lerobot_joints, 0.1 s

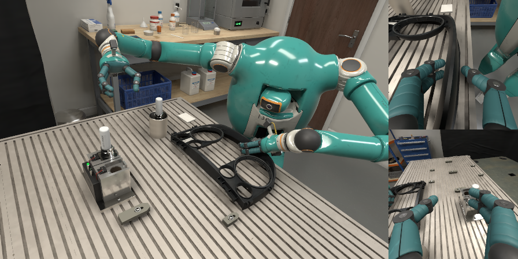R joints -26 74 64 97 -45 63 -143, 409 -525 244, 76 53 -38, 58 -81 2, 58, tips 0 -38 146, 12 37 147, -12 37 147. L joints 82 39 -68 109 -67 55 -153, 291 -108 26, -50 -64 -58, -74 66 -9, 29, tips 0 23 145, 12 -23 147, -12 -22 146. Torso joints 431. Camera 1058 -239 563, -84 -8 -54, -15 99 8
{"right_j1.pos": -25.6, "right_j2.pos": 74.2, "right_j3.pos": 63.5, "right_j4.pos": 96.5, "right_j5.pos": -44.9, "right_j6.pos": 63.0, "right_j7.pos": -142.9, "right_grip.pos": 46, "right_thumb_x.pos": 0.0, "right_thumb_y.pos": -37.9, "right_thumb_z.pos": 145.7, "right_index_x.pos": 11.5, "right_index_y.pos": 36.6, "right_index_z.pos": 146.8, "right_middle_x.pos": -11.5, "right_middle_y.pos": 36.9, "right_middle_z.pos": 146.9, "left_j1.pos": 81.8, "left_j2.pos": 38.8, "left_j3.pos": -67.7, "left_j4.pos": 109.0, "left_j5.pos": -67.0, "left_j6.pos": 54.8, "left_j7.pos": -152.7, "left_grip.pos": 23, "left_thumb_x.pos": 0.0, "left_thumb_y.pos": 23.3, "left_thumb_z.pos": 145.0, "left_index_x.pos": 11.5, "left_index_y.pos": -22.6, "left_index_z.pos": 146.7, "left_middle_x.pos": -11.5, "left_middle_y.pos": -22.0, "left_middle_z.pos": 146.1, "t1.pos": 430.8}

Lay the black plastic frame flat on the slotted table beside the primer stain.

{"right_j1.pos": -25.6, "right_j2.pos": 74.2, "right_j3.pos": 63.5, "right_j4.pos": 96.5, "right_j5.pos": -44.9, "right_j6.pos": 63.0, "right_j7.pos": -142.9, "right_grip.pos": 46, "right_thumb_x.pos": 0.0, "right_thumb_y.pos": -38.3, "right_thumb_z.pos": 145.8, "right_index_x.pos": 11.5, "right_index_y.pos": 37.0, "right_index_z.pos": 146.8, "right_middle_x.pos": -11.5, "right_middle_y.pos": 37.3, "right_middle_z.pos": 146.9, "left_j1.pos": 81.9, "left_j2.pos": 38.8, "left_j3.pos": -67.6, "left_j4.pos": 109.1, "left_j5.pos": -67.0, "left_j6.pos": 54.9, "left_j7.pos": -152.4, "left_grip.pos": 24, "left_thumb_x.pos": 0.0, "left_thumb_y.pos": 24.3, "left_thumb_z.pos": 146.0, "left_index_x.pos": 11.5, "left_index_y.pos": -23.6, "left_index_z.pos": 146.7, "left_middle_x.pos": -11.5, "left_middle_y.pos": -23.0, "left_middle_z.pos": 147.1, "t1.pos": 430.8}
